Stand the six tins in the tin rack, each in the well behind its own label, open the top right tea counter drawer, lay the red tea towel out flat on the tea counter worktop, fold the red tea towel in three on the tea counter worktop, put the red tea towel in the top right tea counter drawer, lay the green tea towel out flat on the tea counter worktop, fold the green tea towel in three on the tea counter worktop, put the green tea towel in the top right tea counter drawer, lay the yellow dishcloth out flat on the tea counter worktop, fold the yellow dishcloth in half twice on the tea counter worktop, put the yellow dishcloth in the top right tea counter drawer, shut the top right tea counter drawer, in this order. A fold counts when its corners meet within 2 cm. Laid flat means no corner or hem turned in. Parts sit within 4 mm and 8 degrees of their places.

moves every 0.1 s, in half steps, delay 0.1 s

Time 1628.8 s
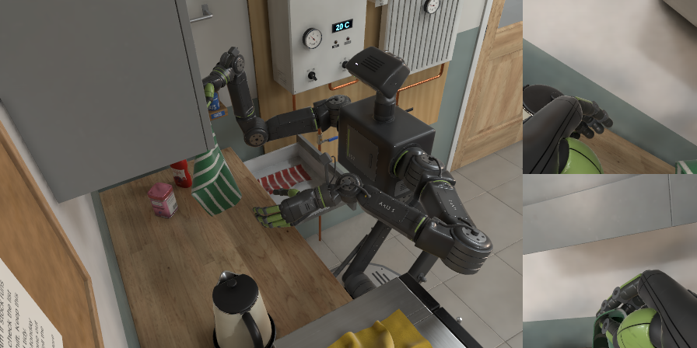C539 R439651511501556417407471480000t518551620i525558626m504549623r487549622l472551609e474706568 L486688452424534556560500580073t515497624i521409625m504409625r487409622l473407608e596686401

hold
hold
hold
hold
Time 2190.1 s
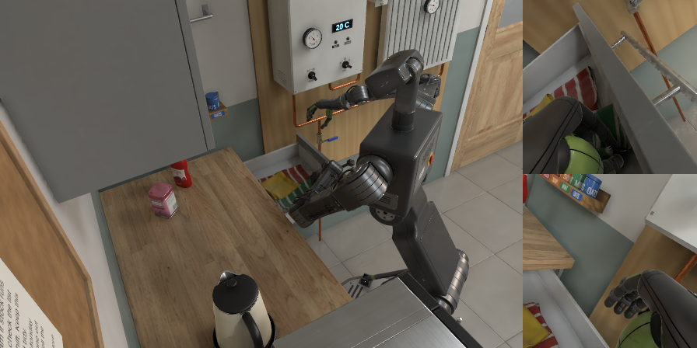C539 R536741630458591500419462544052t515513624i521580625m504580625r487581621l473583610e651709633 L540807599504600506544503410000t515464623i516442624m506456566r490459559l478459553e512754506

Lm500500503
Lm500500503r500501503l501500502
L501498498500500500500i499497501l501500502
Lm500500502
Lr500500501
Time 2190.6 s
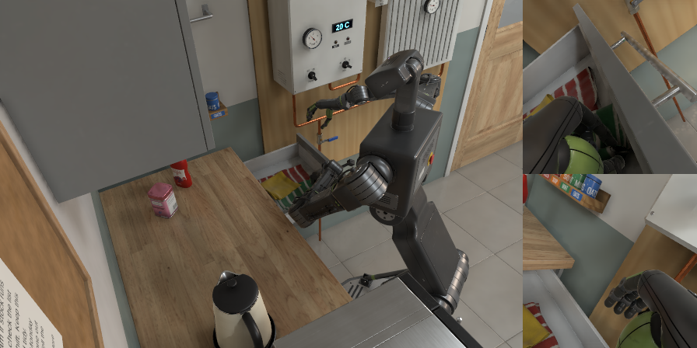C539 R536741630458591500419463544052t515513624i521580625m504580625r487581621l473583610e651709633 L540807599504600506544503410001t515465624i516441625m506456571r490459563l479460557e512754506

Lt500499500
L501498498
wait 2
L499498497i500499500
hold
L498502496t499507501i499493501m500500501r500500501l500501501
L497504498t500518501i499483501m500500502r500500502
Lt500524501i499478501m500500502r500500502l500500502
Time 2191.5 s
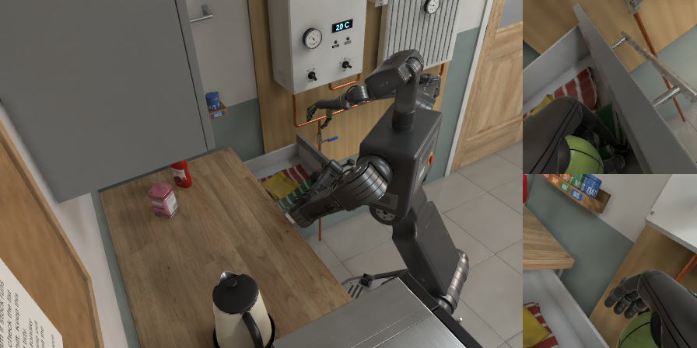C539 R536741630458591500419462544052t515513624i521580625m504580625r487581621l473583610e651709633 L540807599504600506544503410005t515468624i516438625m506456572r490459564l479461558e512754506

L499504497t500521499i499479500m500500502r500500502l500500502
Lt500516499i500485499
Lt500512499i500490499
hold
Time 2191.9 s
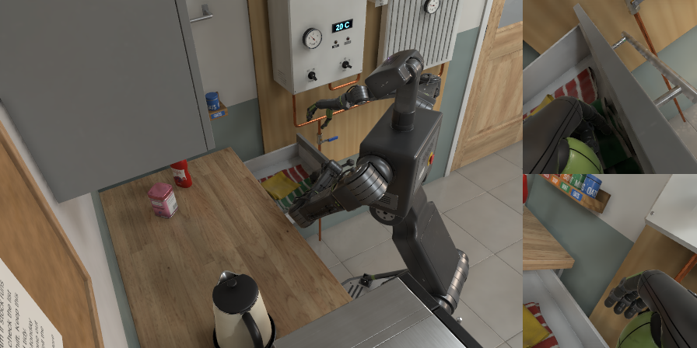C539 R536741630458591500419463544052t515513624i521580625m504580625r487581621l473583610e651709633 L540807599504600506544503410039t515489624i515415625m506456574r490459566l478461560e512754506

hold
Lt500499501i500502501
L500502496t500487500i501514501m500500498r500500498l500500498
L500500496t501476498i502524499m500500497r500500497l501500497
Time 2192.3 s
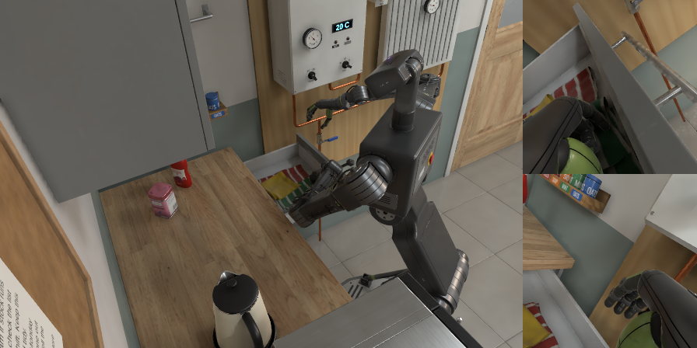C539 R536741630458591500419462544052t515513624i521580625m504580625r487581621l473583610e651709633 L540807599504600506544503410043t515493624i515412625m506456574r490459566l478461560e512754506

L499498497t502465494i503533494m500500497r500500497
L500490496t502473493i502526493m500500497r500500497l501499497
L502480497t501488497i501511497m500500497r500500497
L501470498t500499501i500500501m500500497r500500497l500500498
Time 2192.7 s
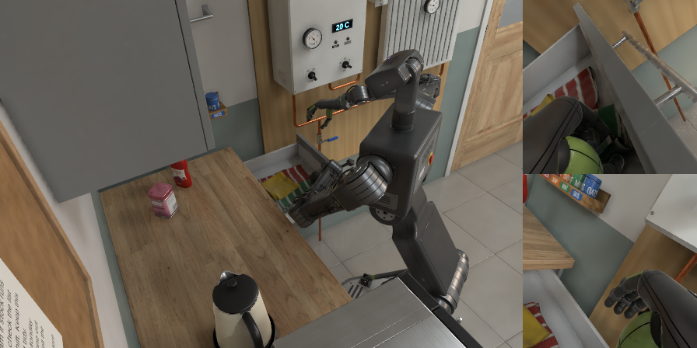C539 R536741630458591500419463544052t515513624i521580625m504580625r487581621l473583610e651709633 L539806599504600505544503410000t517461620i517443621m506456570r490459562l479460556e512753506

L501466498t499503502i499498502m500500497r500500497l500500498
L499464497t499504502i499497502m500500497l500500498
L500468500m500500497r500499498l500499498
L500480500t499502502i499498501
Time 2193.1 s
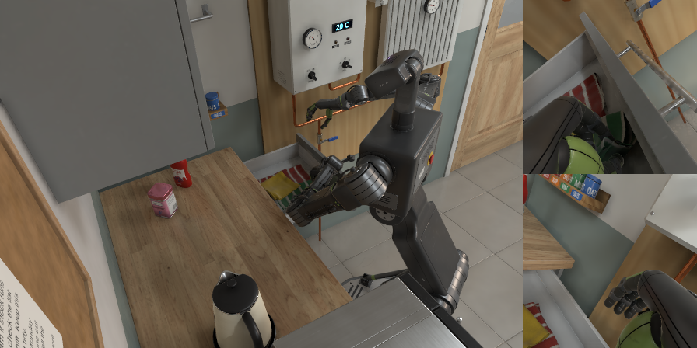C539 R536741630458591500419462544052t515513624i521580625m504580625r487581621l473583610e651709633 L539799599504600506544503410002t516465622i516440624m507456566r490460559l479460553e510752507

Lt500502502i499498501m500500501r500499500l500500501
Lt500512501i499490501m500500506r500501505l500501504
Lt500523501i499479501
Lt500521500i500481500m500500503
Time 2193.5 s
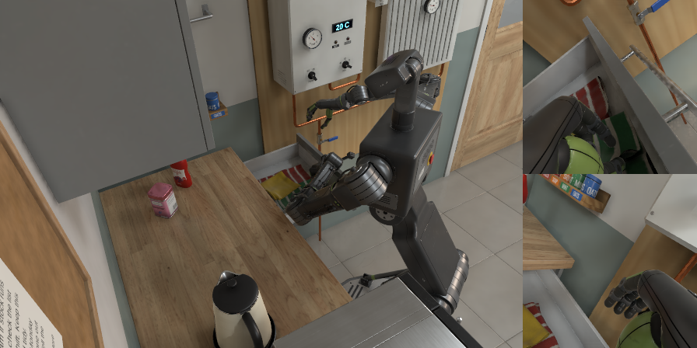C539 R536741630458591500419463544052t515513624i521580625m504580625r487581621l473583610e651709633 L540798599504600506544503410013t515473624i515432625m507456569r490460561l478460555e510752507

Lm500500505r500500502l500500502
Li500496500r500500502
Lr500500502l500500502
Lr500500502
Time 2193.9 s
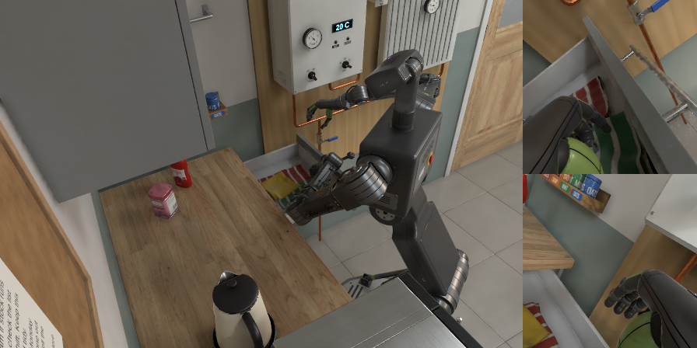C539 R536741630458591500419463544052t515513624i521580625m504580625r487581621l473583610e651709633 L540798599504600506544503410038t515490624i515416625m507456574r490460564l478460558e510752507

Le493490507
Ll501500501e478470517
Le468452525
Le468444529
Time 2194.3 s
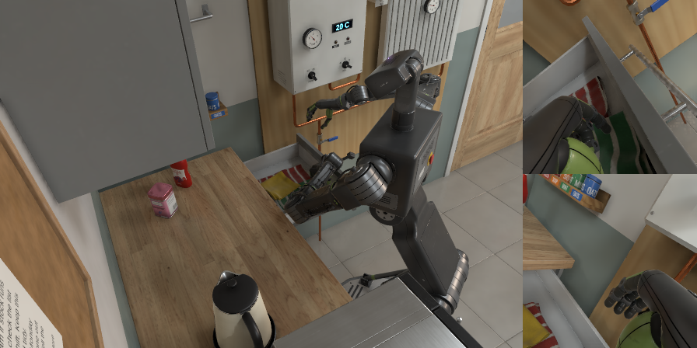C539 R536741630458591500419463544052t515513624i521580625m504580625r487581621l473583610e651709633 L540798599504600506544503410039t515490624i515416625m507456575r490460566l479461559e506746509

Le471440531
L499496497e476438535
Le481434535
Le487442532
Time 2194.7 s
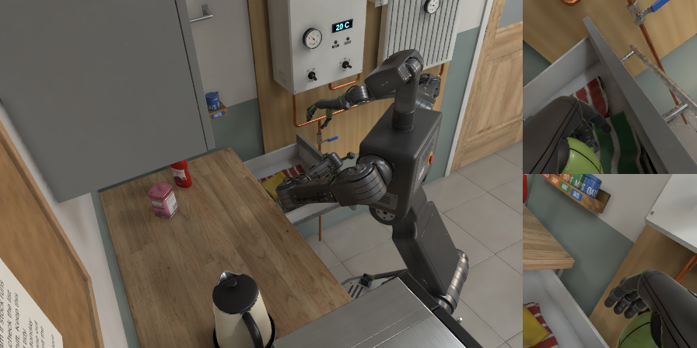C539 R536741630458591500419463544052t515513624i521580625m504580625r487581621l473583610e651709633 L540798599504600506544503410039t515490624i515416625m507456575r490460566l479461559e501736514

hold
L499498497
hold
hold
